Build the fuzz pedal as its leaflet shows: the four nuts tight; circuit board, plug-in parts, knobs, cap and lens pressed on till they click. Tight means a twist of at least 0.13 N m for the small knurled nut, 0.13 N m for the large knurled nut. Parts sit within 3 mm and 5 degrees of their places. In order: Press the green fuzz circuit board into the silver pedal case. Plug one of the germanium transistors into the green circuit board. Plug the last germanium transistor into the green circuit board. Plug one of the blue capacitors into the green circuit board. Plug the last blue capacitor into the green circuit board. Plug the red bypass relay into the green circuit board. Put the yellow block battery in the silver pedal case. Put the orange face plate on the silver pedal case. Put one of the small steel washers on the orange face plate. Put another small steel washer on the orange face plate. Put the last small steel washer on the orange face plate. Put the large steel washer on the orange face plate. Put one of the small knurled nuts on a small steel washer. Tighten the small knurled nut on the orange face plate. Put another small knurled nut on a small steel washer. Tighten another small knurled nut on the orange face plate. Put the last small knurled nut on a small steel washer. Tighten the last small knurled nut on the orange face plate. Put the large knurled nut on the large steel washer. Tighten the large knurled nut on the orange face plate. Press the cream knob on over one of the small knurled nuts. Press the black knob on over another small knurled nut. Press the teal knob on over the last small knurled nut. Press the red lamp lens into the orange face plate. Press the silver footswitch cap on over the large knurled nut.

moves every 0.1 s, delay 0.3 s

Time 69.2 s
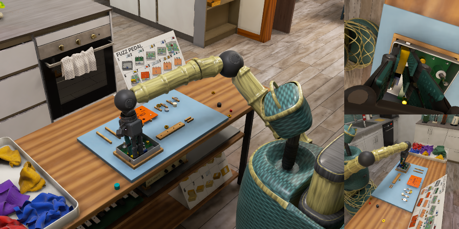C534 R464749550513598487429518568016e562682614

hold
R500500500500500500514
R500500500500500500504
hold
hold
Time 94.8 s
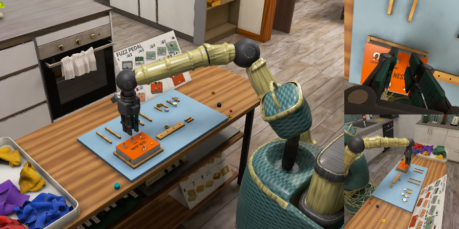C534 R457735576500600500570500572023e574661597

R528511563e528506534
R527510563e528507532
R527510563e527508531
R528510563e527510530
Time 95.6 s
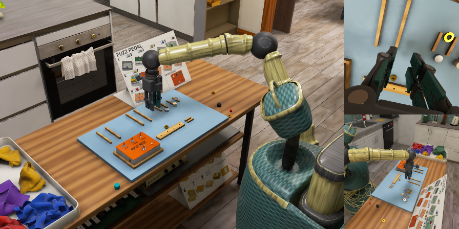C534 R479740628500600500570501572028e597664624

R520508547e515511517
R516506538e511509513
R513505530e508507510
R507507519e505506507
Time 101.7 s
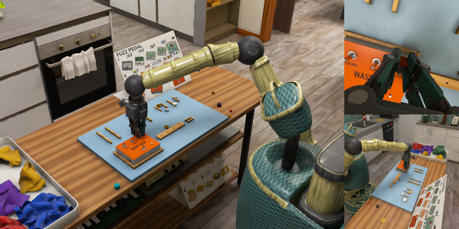C534 R464746580500600500570500572015e579660603

R500500500500500500508
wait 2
R500493500
R500480500
R504470506e509494501
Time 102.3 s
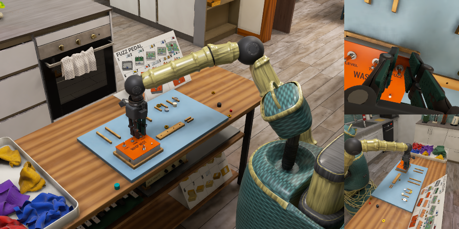C534 R464746580500600500570500572023e579660603

R509467518e516495508
R517476536500500500513e523497517
R524493551e528501526
R528506560e530504532
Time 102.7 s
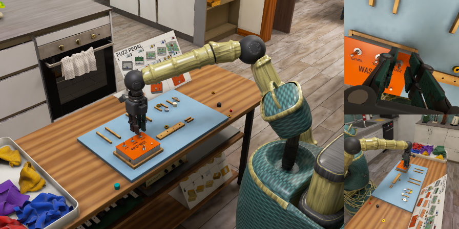C534 R465737581500600500570500572023e583658603

R529511562e530507533
R528510561e529508531
R529510561e528510529
R528511561e527511528
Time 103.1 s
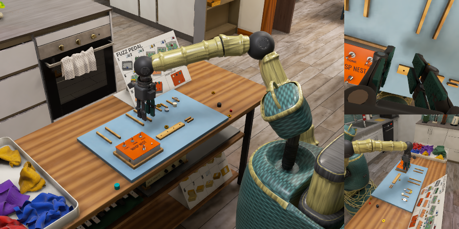C534 R475735604500600500570500572036e595660616

R528511560e527512526
R529511560e526512525
R529510559e525513523
R526509555e521513520
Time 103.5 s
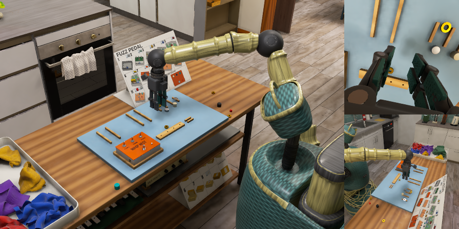C534 R487740630500600499570501572036e607665629

R522509548e517513517
R518507541e513511514
R515505533e510508511
R511505524e507506508
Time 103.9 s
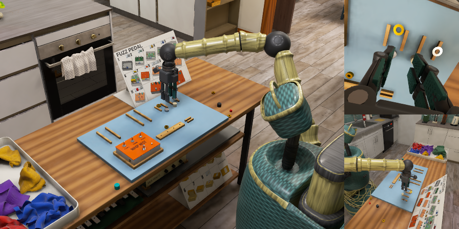C534 R498744655500600499570501572036e617671639

R506508514e503505505
R502508506e501503503
Re500501501
hold
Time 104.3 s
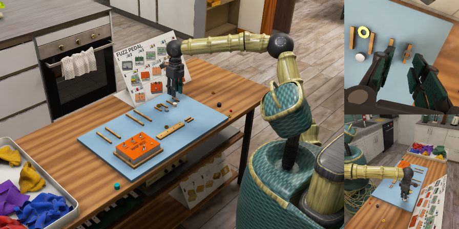C534 R504747668500600499570500572036e621674642

hold
R500500500
R501505500500501500494
R501514500
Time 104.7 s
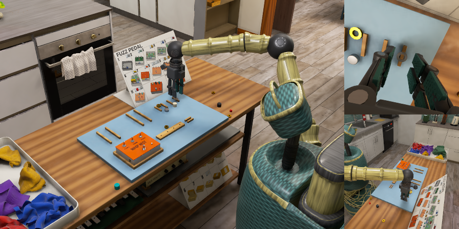C534 R504749669500600500570500572036e621674643

R500518500500500500500
R500516500
R500510500
hold
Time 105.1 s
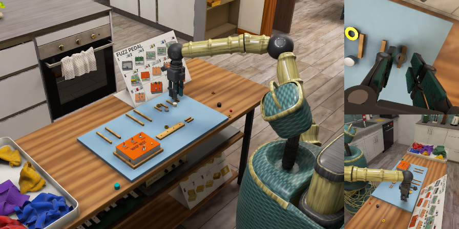C534 R505752669500600500570500571030e621675643

hold
R500499499500500500484
hold
hold
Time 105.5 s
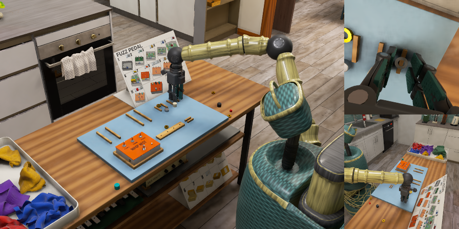C534 R505756669500600500570500571030e620676644

hold
hold
R500500500500500500494
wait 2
R499487498e501498498
R498476493e501493495
R493475476e498488489
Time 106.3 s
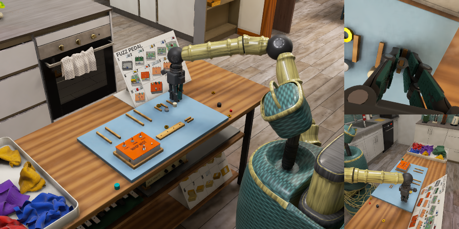C534 R505756669500600500570500572019e620676644

R487484457e492485484
R482491444e487484481
R481492437e485483479
R481494435e483484478
